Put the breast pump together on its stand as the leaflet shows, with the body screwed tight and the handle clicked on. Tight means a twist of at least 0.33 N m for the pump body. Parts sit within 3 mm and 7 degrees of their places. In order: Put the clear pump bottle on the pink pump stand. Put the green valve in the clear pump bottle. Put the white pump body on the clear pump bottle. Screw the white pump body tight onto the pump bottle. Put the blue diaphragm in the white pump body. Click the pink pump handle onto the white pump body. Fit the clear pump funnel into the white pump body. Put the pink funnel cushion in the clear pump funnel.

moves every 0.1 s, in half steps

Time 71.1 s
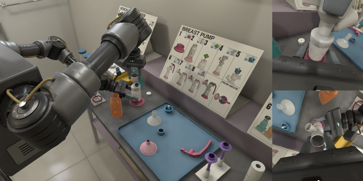C536 R492639464500600500404500527042e495552404 L496665463592537486484501401060e385604497

R500498500500466500500 L498498499
R500500500500466500500
R500498500500466500500
R498498499500466500500
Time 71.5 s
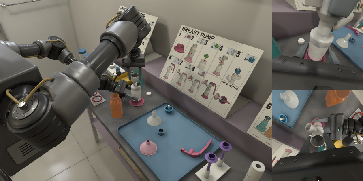C536 R492639464500600500400500504042e495551404 L496665463592537486484501401060e385604497

R498498499500468500500
R500498500500478500500 L500500500
hold
R500500500
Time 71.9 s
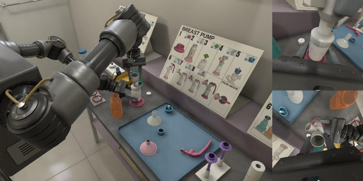C536 R492638463500600500401500488042e494550404 L496665463592537486484501401060e385604497

hold
hold
hold
R500498500500484500500e496490499
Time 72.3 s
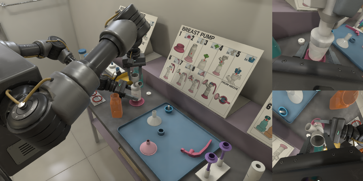C536 R492639463500600500401500488042e494550404 L496665463592537486484501401060e385604497

R500500500500468500500
R500500500500458500500
R500500500500458500500
R500498500500458500500
